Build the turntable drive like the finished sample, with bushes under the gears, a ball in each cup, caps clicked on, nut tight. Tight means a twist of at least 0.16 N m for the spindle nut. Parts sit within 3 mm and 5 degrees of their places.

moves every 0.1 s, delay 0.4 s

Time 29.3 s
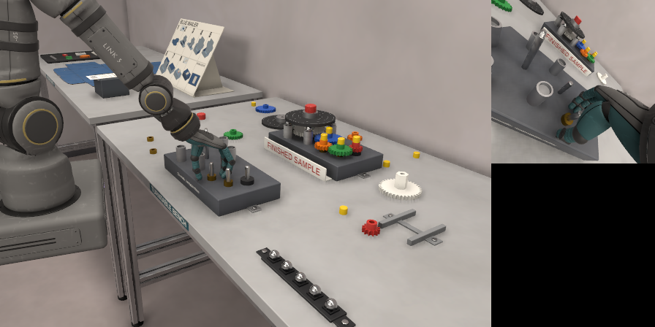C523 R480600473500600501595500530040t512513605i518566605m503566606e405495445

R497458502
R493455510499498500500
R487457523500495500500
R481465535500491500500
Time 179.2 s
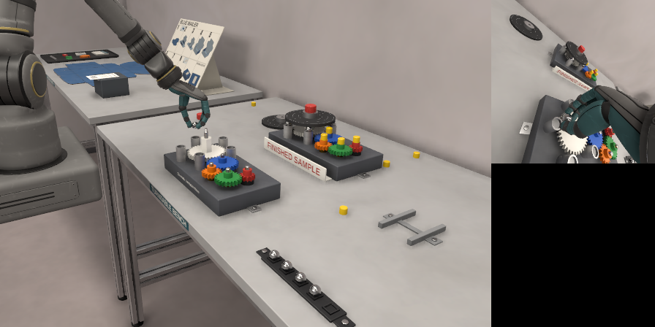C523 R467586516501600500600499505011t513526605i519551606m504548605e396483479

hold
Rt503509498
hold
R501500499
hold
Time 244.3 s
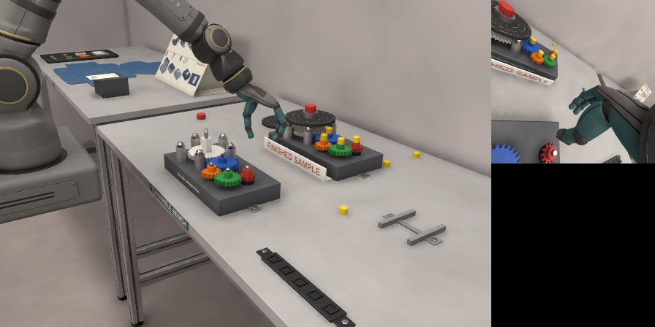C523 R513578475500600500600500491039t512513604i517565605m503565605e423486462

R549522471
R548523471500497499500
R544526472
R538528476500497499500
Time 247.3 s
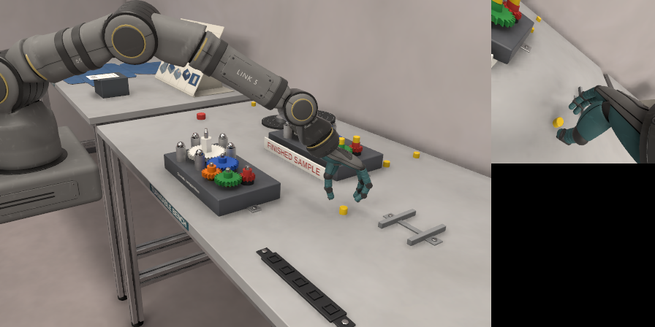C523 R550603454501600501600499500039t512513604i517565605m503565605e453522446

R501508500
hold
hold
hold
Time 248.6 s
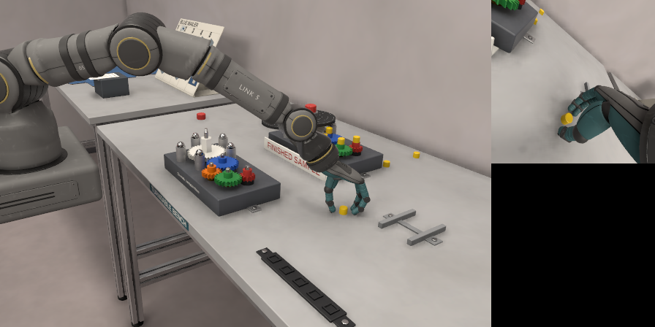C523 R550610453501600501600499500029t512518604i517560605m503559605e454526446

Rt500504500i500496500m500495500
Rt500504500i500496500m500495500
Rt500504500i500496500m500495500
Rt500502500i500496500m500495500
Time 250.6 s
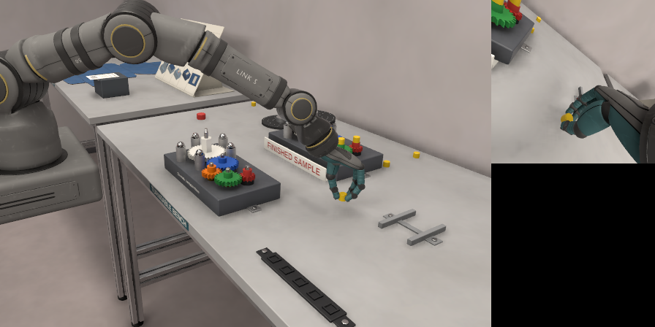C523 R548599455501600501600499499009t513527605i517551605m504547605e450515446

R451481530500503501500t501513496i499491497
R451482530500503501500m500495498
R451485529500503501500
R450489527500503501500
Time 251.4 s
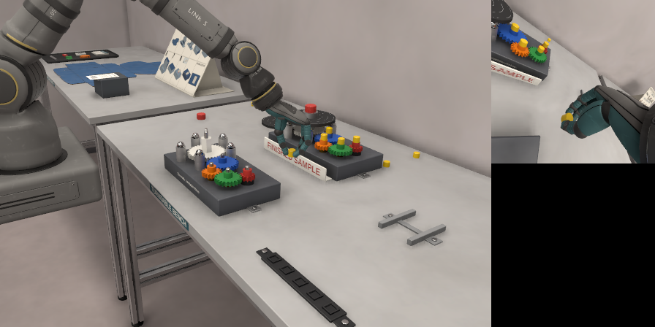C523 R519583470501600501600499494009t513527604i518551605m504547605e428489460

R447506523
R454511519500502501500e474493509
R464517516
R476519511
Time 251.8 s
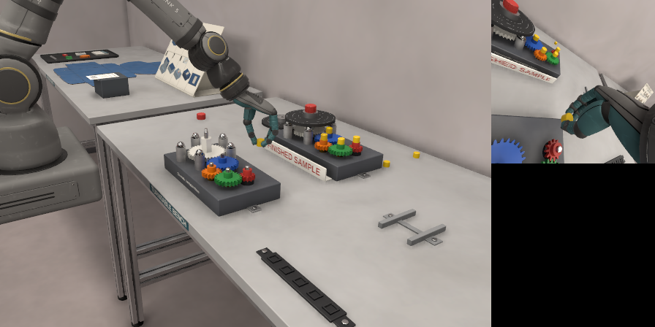C523 R503581479501600501600499490009t513527604i517551605m503547605e415483467

R487518506
R494513502
hold
hold
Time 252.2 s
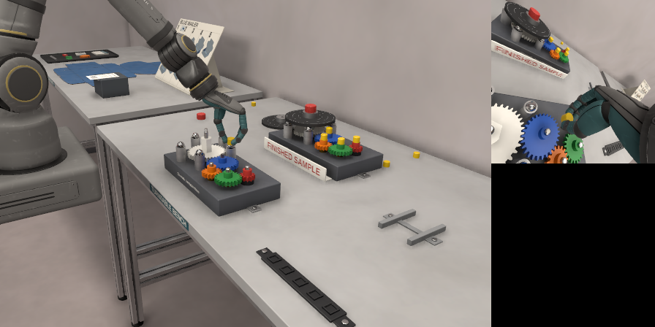C523 R488585484501600501599500488009t513527604i517551605m503547605e408482471

hold
hold
hold
hold
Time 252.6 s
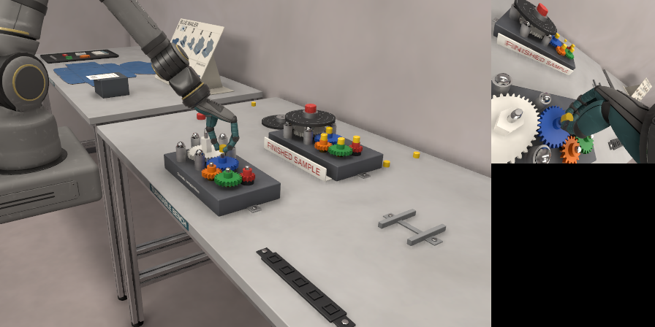C523 R486589486500600501599500488009t513527604i517551605m503547605e408483474

R501500500
R501501500
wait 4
R500500500498501500500
R500500500497501500500
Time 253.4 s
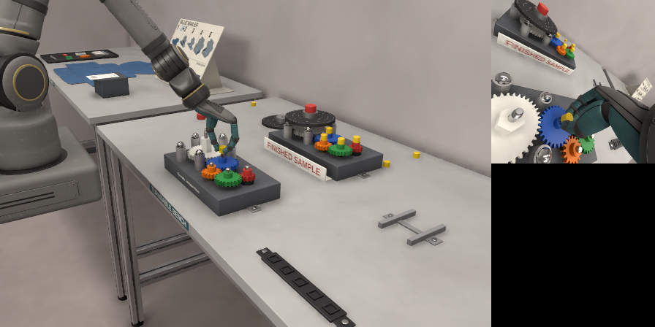C523 R486589486500600501599500488009t513527604i517551605m503547605e408483475

R499501501495501500500
R499501501495500500500
R499502500
R500502500
R501502499499500500500
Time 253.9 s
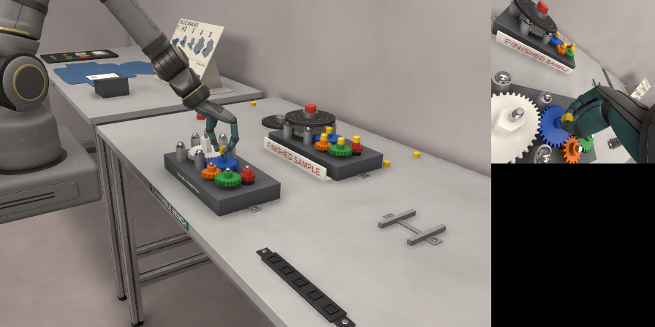C523 R486589486500600498599500487009t513527604i517551605m503547605e408483475

R501502500
R501502500
R500503500
hold
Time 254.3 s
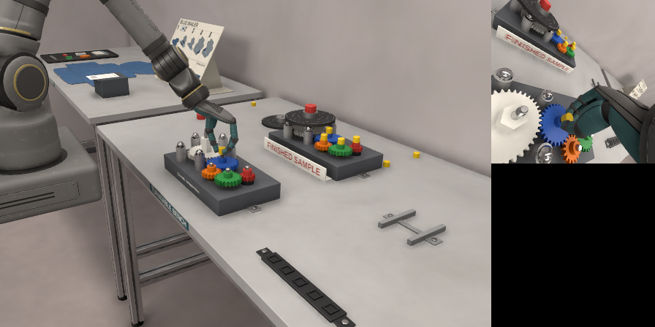C523 R486590486500600495599499488009t513527604i517551605m503547605e408484476

hold
hold
hold
hold
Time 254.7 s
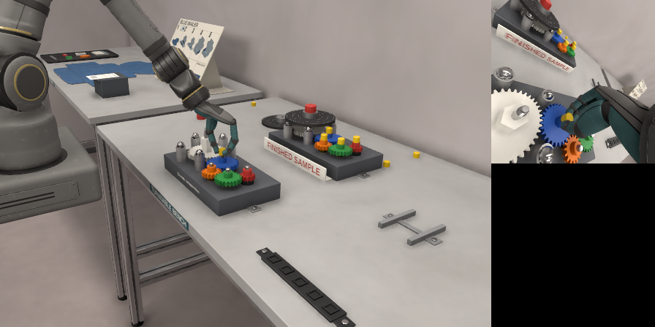C523 R486590486500600495599499487008t513528604i517551605m503547605e409484477

hold
R501501499
R501502499
R501503500
hold
R501503500
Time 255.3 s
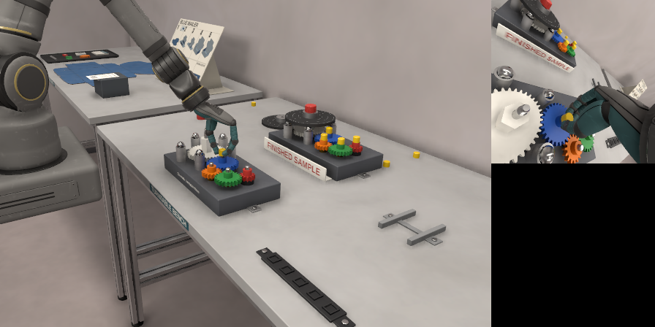C523 R486591486500600495599499487008t513528604i517551605m503547605e409484478

hold
R500503500
R500503500t500511496i500492497m500496498
R500504500t500513496
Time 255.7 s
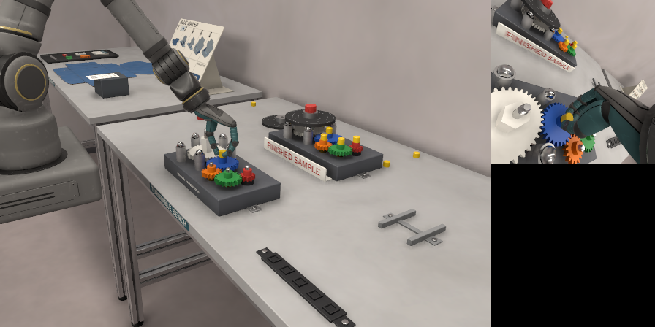C523 R486591486500600495599499488008t513528604i517551605m503547605e409485479

hold
hold
Rt501512496
hold
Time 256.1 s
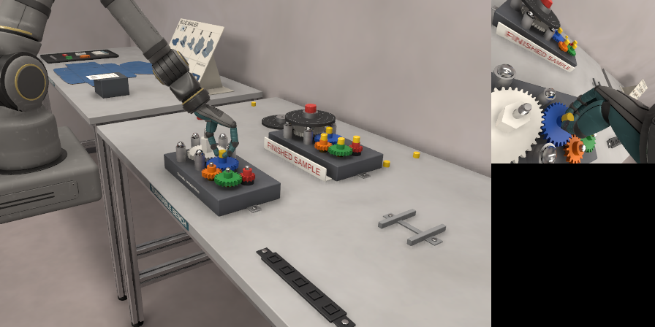C523 R486592486500600495599499487008t512528604i518550605m503547605e409485480

hold
Rt502519493i499487495m501493497
R501504500t504526488i498483492m501491495
R501505499t504527488
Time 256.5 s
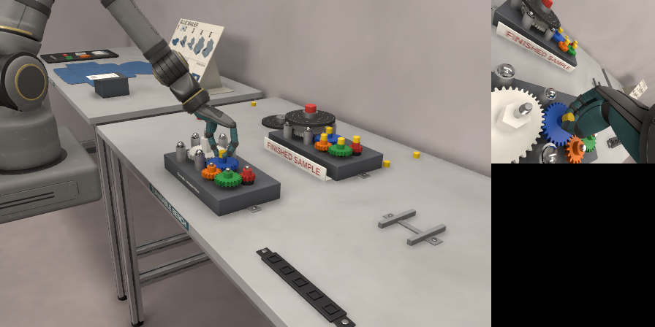C523 R486592486501600495599499487008t512528604i518550605m503547605e409485480

R501506499i500482493
R501506498i504482492m501491496
R501507499
hold
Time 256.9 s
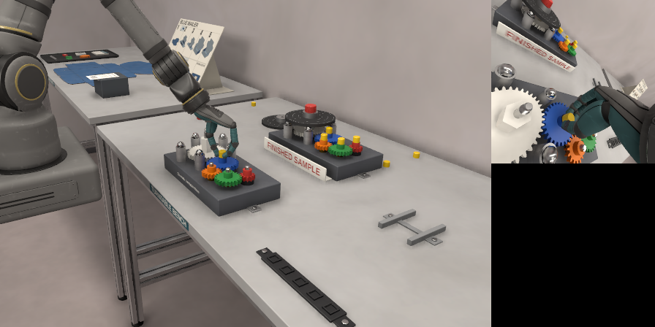C523 R486592486501600495599499487007t513528604i513550604m503546604e409486480

R501508500t501527487i492489495m500492497
R502501500t502527487i493491496
Ri494489495
R502501498i497484493m501491497
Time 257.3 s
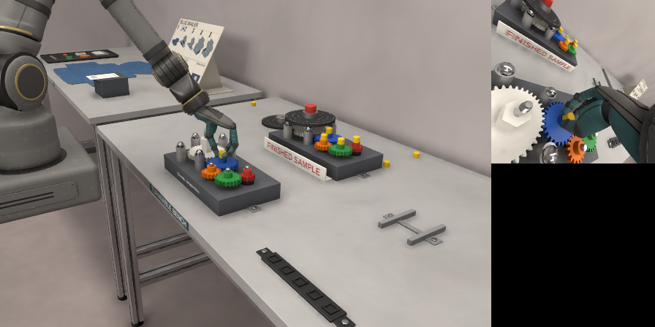C523 R486593485501600495599499487004t514529604i524544603m504546604e409486481

hold
hold
hold
R502501499
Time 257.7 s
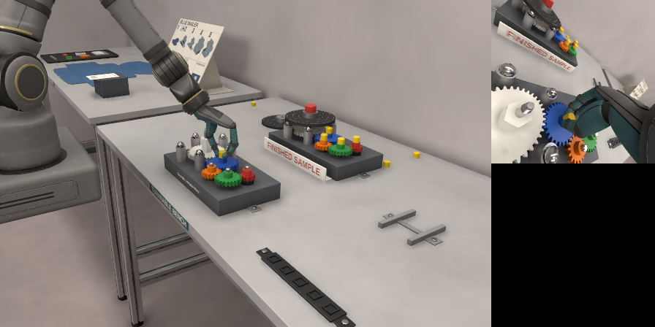C523 R486592486501600495599499488005t514529604i520548605m503546604e409486480

R502500499
R502499498
Rt502526488m501490495
R502499498
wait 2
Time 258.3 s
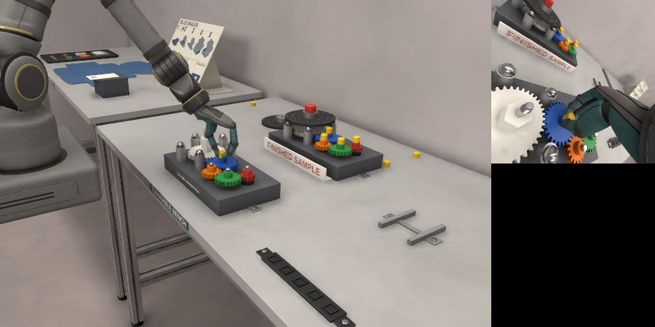C523 R486592486500600495599499488005t514529604i520548605m503547605e409485480

hold
R501500499
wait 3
R501500500
hold
hold
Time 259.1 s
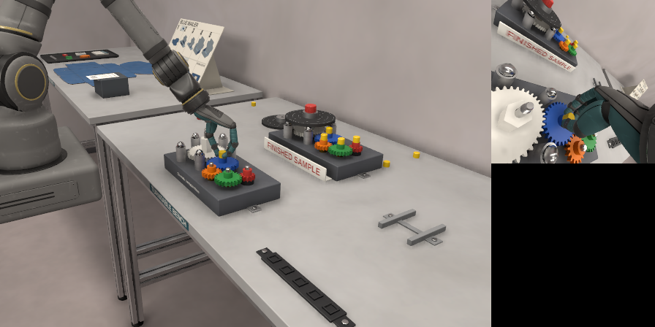C523 R486592486500600495599499488005t514530604i520548605m503547605e409485480

hold
Rt501518493i497489495m501492496
Rt500505498i499497499m500498499
Rt500499500i500501500m500501500
Rt500499500i500501500m500501500
Rt500499500i500502500m500502500
Rt500498500i500502500m500503500
Rt500494500i500506500m500509500
Rt500487500i499513500m500516500
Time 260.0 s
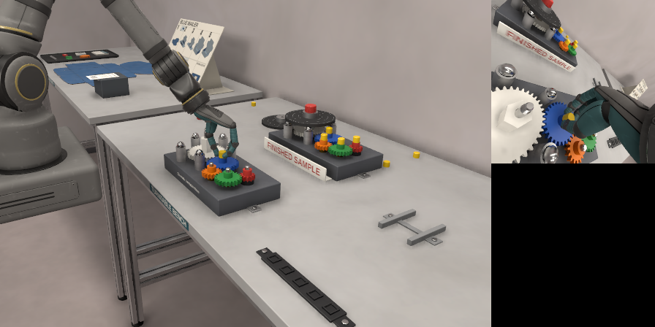C523 R486592486500600494599499487009t514527604i521550605m503548605e409485480

Rt499489500i498511500m501515500
R500500499t499494500m501508500
Ri498502500m500501500
Rm500499500
Rm500499500
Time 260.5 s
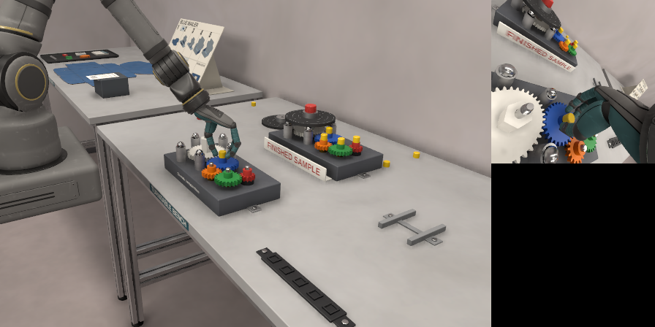C523 R486592486500600495599499487028t514519604i520559605m503560605e409485480

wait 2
R501494499500501500500t500499500i500501500m500501500
R502488498500502500500
R505479495500504500500
R508472490501506500500
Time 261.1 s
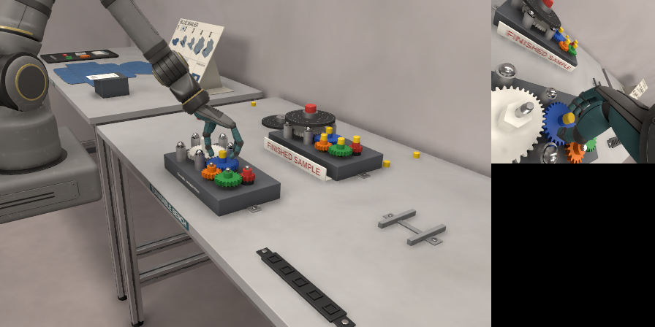C523 R486592486500600495599499487035t513516604i518563605m503564605e409485480

R515469481501510500500
R521469472501513500500
R527474463501517499500
R531481457501519499500
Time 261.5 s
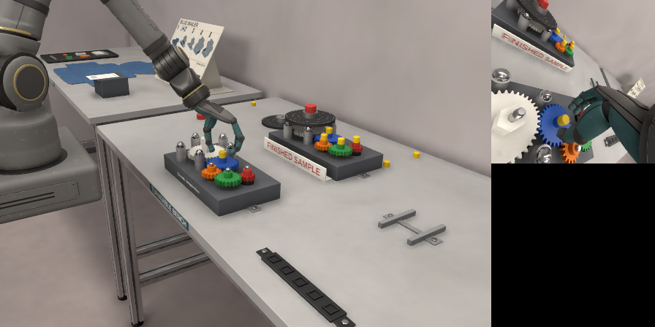C523 R487587485500600495599499484037t513515604i518564605m503564605e408483474

R533488456501521499500
R535492457501521499500
R535495459501521500500
R534495459501521499500
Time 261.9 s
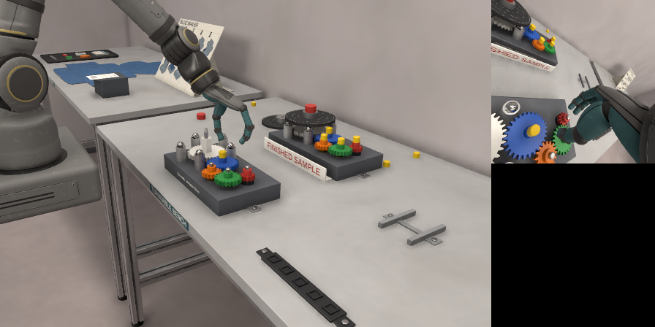C523 R494578475500600496595499468037t513515604i518564605m503565605e409482468

R532497459501521499500
R531498459501521499500
R531500458501521499500
R532500457501521499500
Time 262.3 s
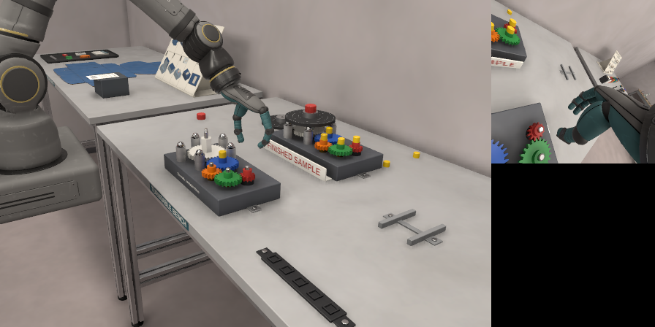C523 R505576461500600498585499447037t513515604i518564605m503565605e417485470

R534500455501521499500
R534499454501521499500
R534499455501519499500
R532500458500517499500
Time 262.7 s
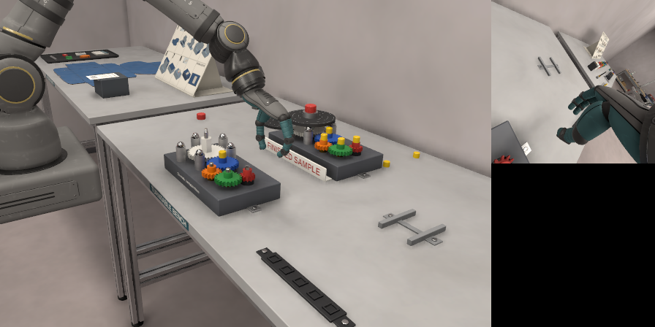C523 R515576448500600499570499429037t513515604i518564605m503565605e427490470

R529501463500513499500
R524501469500510499500
R518500477500506499500
R513500484500504499500
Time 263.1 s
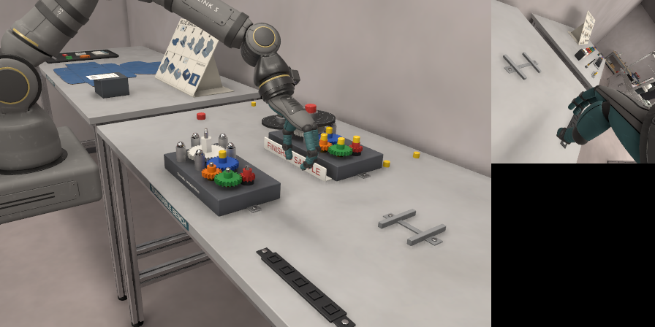C523 R526576434500600500553500415037t513515604i518564605m503565605e438499467

hold
hold
hold
hold
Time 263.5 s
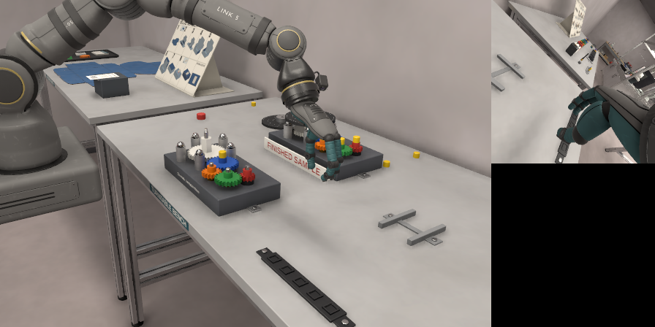C523 R533576426500600500545500411037t513515604i518564605m503565605e445506463

hold
R500499500
hold
R500498500
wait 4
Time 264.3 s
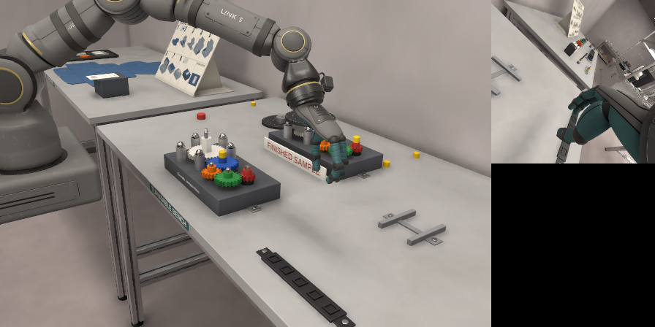C523 R534576425501600500545499410037t513515604i518564605m503565605e445506462

B502502500
B508509500
B517520501
B526531502
B534539502
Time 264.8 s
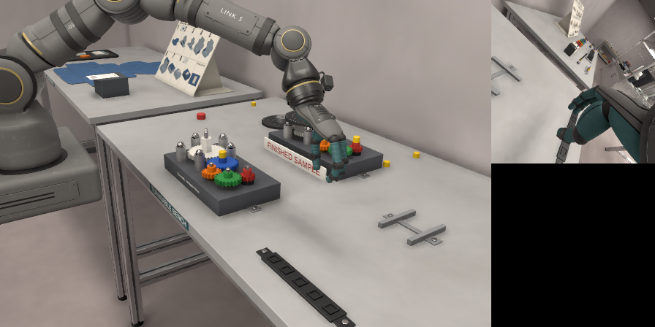C523 R534576425501600500545499410037t513515604i518564605m503565605e445506462

B540545502
B543549502
R500500501 B544551502
B543550502
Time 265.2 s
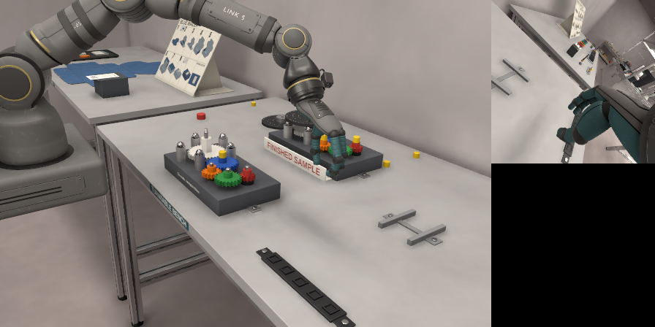C523 R536576437501600500545500411037t513515604i518564605m503565605e447506477

B541547502
B535541502
B528533502
B520523501
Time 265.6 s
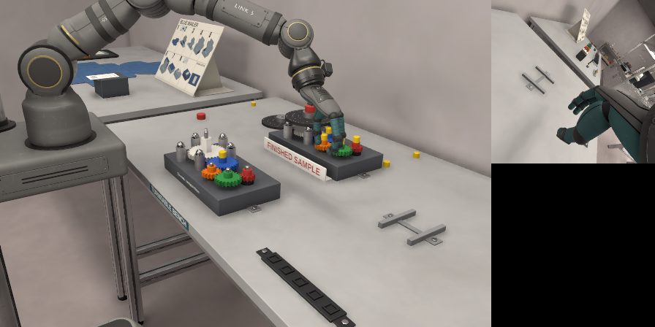C523 R540576463501600500545499411037t513515604i518564605m503565605e452506503

B511512501
hold
hold
hold
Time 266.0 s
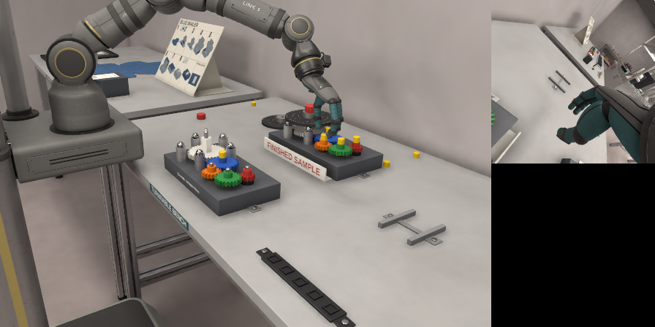C523 R543576485501600500546499411037t513515604i518564605m503565605e454506521

hold
hold
hold
B501500500
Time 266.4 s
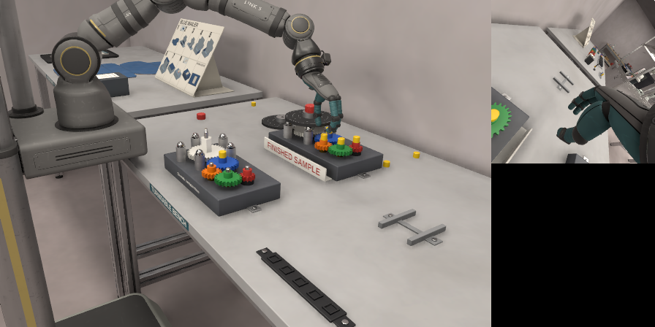C523 R544576487501600500546499411037t513515604i518564605m503565605e454506523

B503500500
B504500500
B505500500
B506500500
B507500500
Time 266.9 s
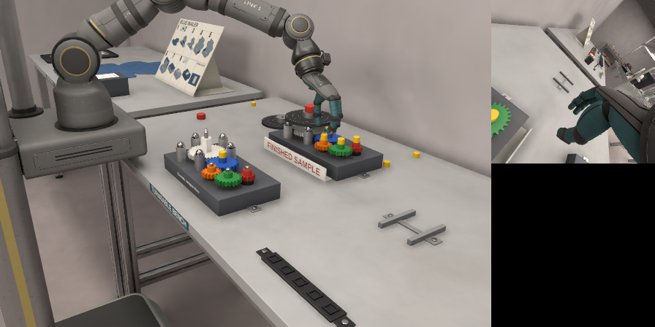C523 R544576487501600500546499411037t513515604i518564605m503565605e455506523

B508500500
B510500500
B511500500
B512500500
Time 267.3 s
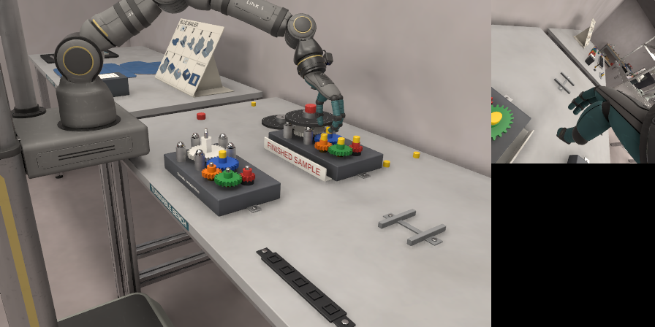C523 R546576488501600500546499411037t513515604i518564605m503565605e457506524

B512500500
B513500500
B514501500
B515501500
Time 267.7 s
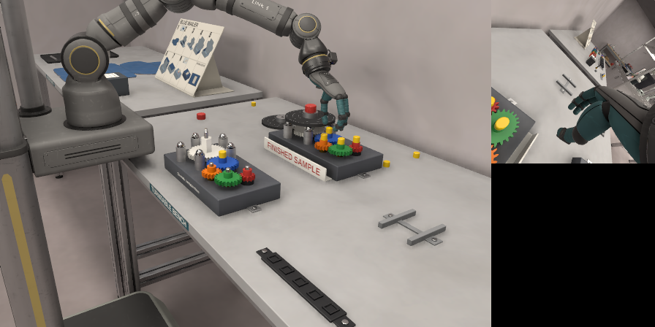C523 R549576490501600500546499411037t513515604i518564605m503565605e460506526

B516500499
B517500499
B517500500
B517500500
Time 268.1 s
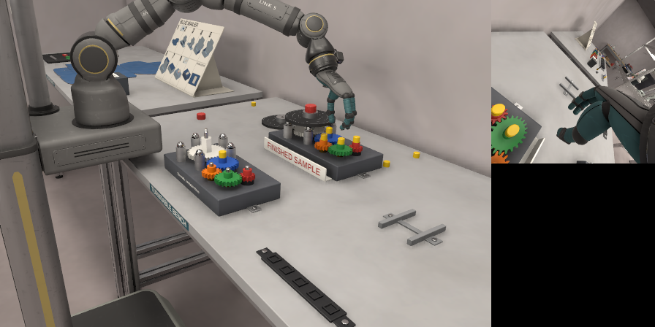C523 R553576493501600500546499411037t513515604i518564605m503565605e465506530

B518500500
B518500500
B519500500
B519500500
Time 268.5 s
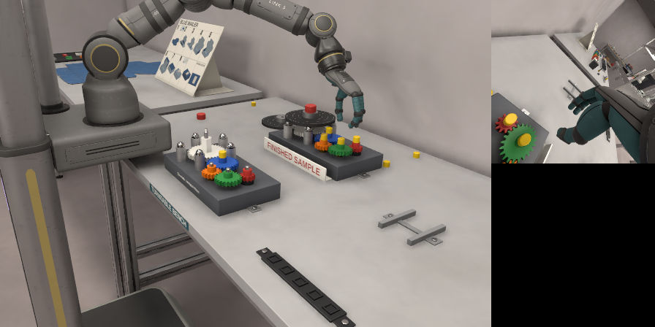C523 R559576497501600500546499411037t513515604i518564605m503565605e471506533

B519500500
B518500500
B518500500
B518501500
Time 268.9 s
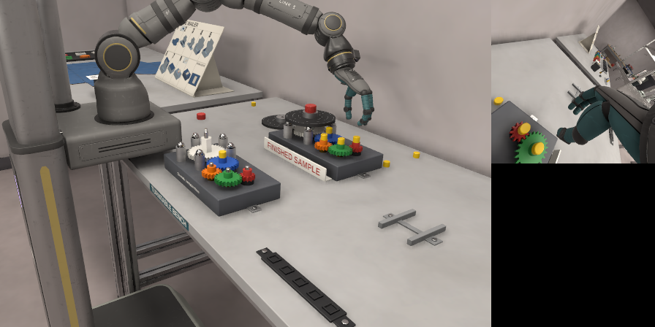C523 R565576500501600500546499411037t513515604i518564605m503565605e477506537

B518501500
B518500499
B518500499
B517500500
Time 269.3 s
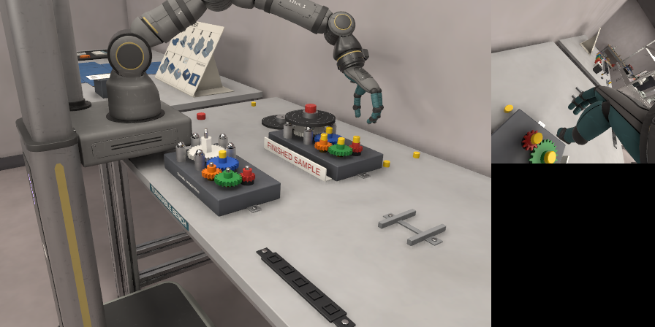C523 R571576504501600500546499411037t513515604i518564605m503565605e483506541

B517500500
B516500500
B515500500
B514500500
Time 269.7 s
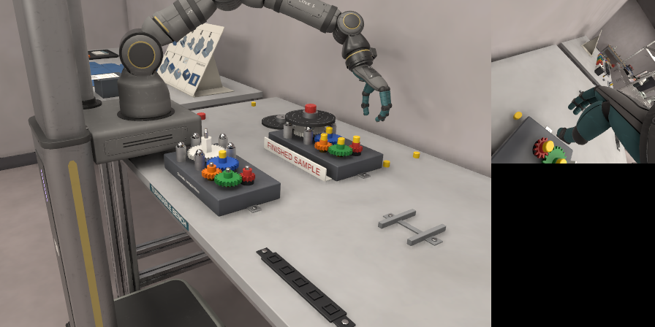C523 R577576508501600500546500411037t513515604i518564605m503565605e489506545

B513500500
B513500500
B512500500
B511500500
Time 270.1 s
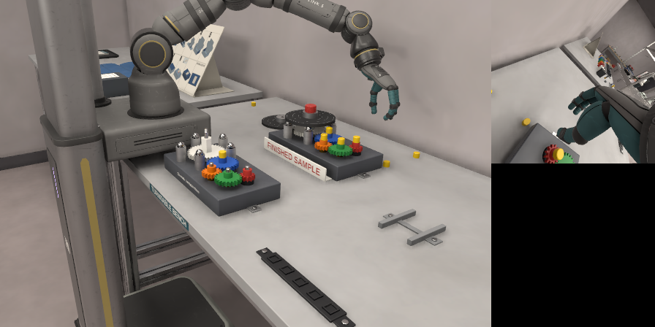C523 R583576512501600500546499411037t513515604i518564605m503565605e494506548

B509500500
B508500500
B507500500
B507500500
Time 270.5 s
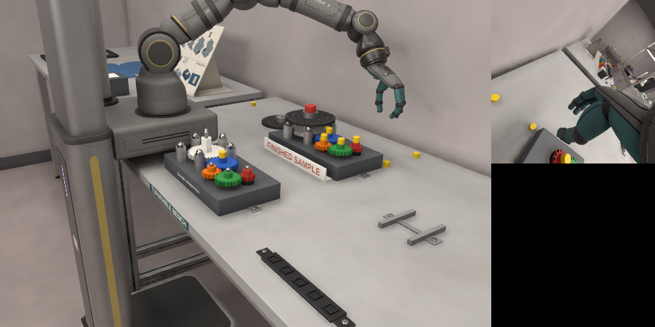C523 R587576514501600500546499411037t513515604i518564605m503565605e498506551

B506500500
hold
B502500500
hold
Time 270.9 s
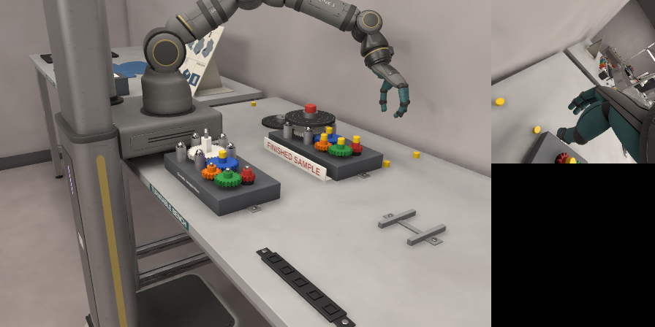C523 R590576516501600500546499411037t513515604i518564605m503565605e501506552

hold
hold
hold
R500503500
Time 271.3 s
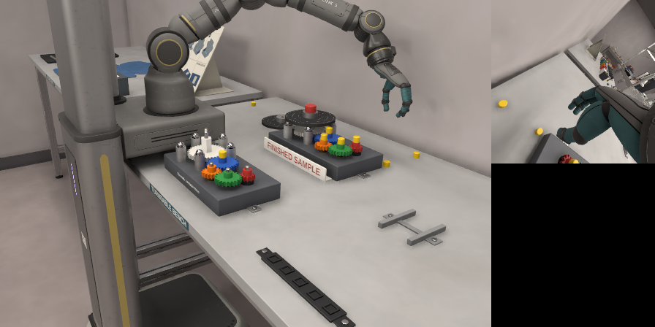C523 R591576517501600500546499411037t513515604i518564605m503565605e502506553

R500508499
R500515499
R500521498
R499529498
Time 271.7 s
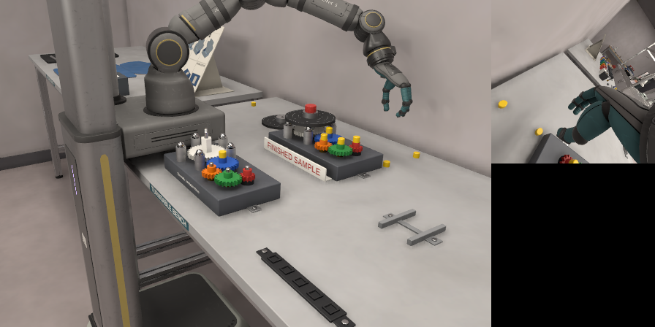C523 R591576517501600500546499411037t513515604i518564605m503565605e502506553

R498536497
R499544497
R500549497500501500500
R500549497
